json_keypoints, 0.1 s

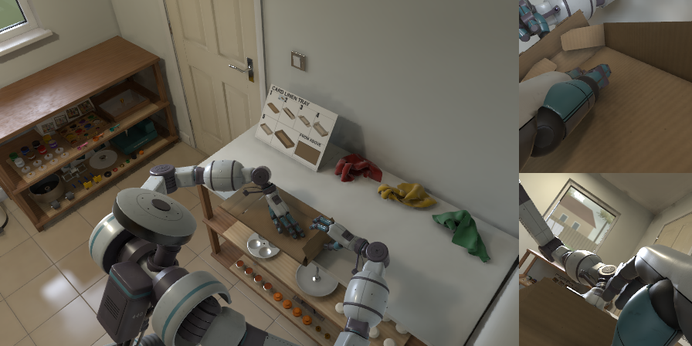R 698 -192 892, -4 73 -68, -3 68 73, 77, tips 21 8 153, 30 106 155, 5 106 155. L 699 26 762, -2 -19 -98, 12 97 -20, 36, tips 73 -128 92, 37 -177 119, 6 -191 124. Base. Camera -144 -809 2293, 47 53 -71, 71 -70 -6
{"right": {"points": [702.7, -280.1, 973.9, 699.9, -225.5, 856.5, 697.1, -159.2, 927.7], "thumb": [21.3, 8.1, 152.9], "index": [29.8, 105.7, 154.8], "middle": [5.5, 105.9, 154.5]}, "left": {"points": [701.1, 49.0, 879.8, 702.5, 52.9, 756.6, 695.6, -1.7, 767.6], "thumb": [72.9, -127.6, 91.7], "index": [37.5, -177.0, 119.2], "middle": [6.2, -191.3, 123.5]}, "base": [0.0, 0.0, 0.000]}

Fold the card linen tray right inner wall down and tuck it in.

{"right": {"points": [703.6, -280.8, 972.2, 700.7, -224.5, 856.1, 698.0, -160.5, 925.9], "thumb": [21.3, 11.1, 152.9], "index": [29.8, 105.1, 154.8], "middle": [5.4, 105.8, 154.5]}, "left": {"points": [702.3, 45.1, 872.4, 702.3, 48.9, 750.7, 697.5, 8.2, 756.5], "thumb": [72.8, -127.6, 91.8], "index": [37.6, -174.3, 123.0], "middle": [4.4, -176.2, 138.5]}, "base": [0.0, 0.1, 0.000]}
